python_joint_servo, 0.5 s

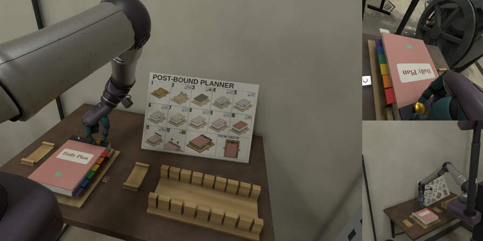R joints 21 78 36 65 -11 69 -127, 548 64 81, 0 -1 -100, -65 76 -1, 8, tips 15 30 125, 15 62 125, 7 43 68, -9 40 61, -21 40 55. Torso joints 880. Base. Camera -56 -287 592, 84 9 -53, 15 -99 7
arm.servo_j([0.358, 1.358, 0.636, 1.141, -0.184, 1.198, -2.215])
arm.gripper.move(0.008)
arm.move_thumb(0.015, 0.030, 0.125)
arm.move_index(0.015, 0.062, 0.125)
arm.move_middle(0.007, 0.043, 0.068)
arm.move_ring(-0.009, 0.040, 0.061)
arm.move_little(-0.021, 0.040, 0.055)
torso.move(0.880)
base.move(0.000, 0.000, 0.000)

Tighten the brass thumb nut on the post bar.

arm.servo_j([0.582, 1.194, 0.636, 1.686, 0.257, 0.212, -1.635])
arm.gripper.move(0.000)
arm.move_thumb(0.016, 0.042, 0.121)
arm.move_index(0.017, 0.052, 0.122)
arm.move_middle(0.007, 0.045, 0.063)
arm.move_ring(-0.010, 0.041, 0.057)
arm.move_little(-0.021, 0.041, 0.051)
torso.move(0.879)
base.move(0.000, 0.000, 0.001)
